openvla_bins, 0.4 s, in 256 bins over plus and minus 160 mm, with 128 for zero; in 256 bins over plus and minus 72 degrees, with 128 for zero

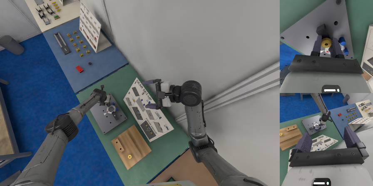R 35 5 507, -87 2 50, -13 -98 -18, 94. L -281 74 960, 0 36 93, 100 4 -2, 28. Base. Camera 989, 0 -36 -93

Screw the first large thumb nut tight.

128 128 128 128 128 128 255 129 128 128 128 128 129 117 128 128 128
